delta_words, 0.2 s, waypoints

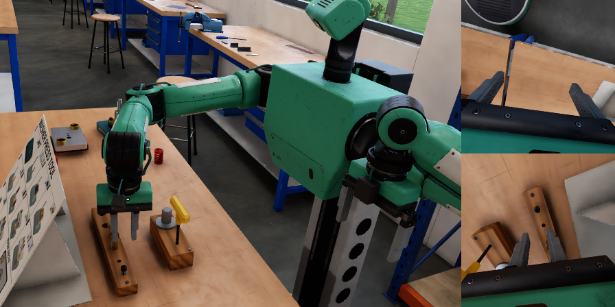R -166 597 780, 0 100 1, -96 1 -28, 29. L 286 421 615, 0 100 0, 51 0 -86, 110. Base. Camera 1592, 5 43 90, 99 -11 0

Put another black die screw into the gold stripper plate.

R right 6 down 22 near 23 ccw 8 L right 0 B500500500
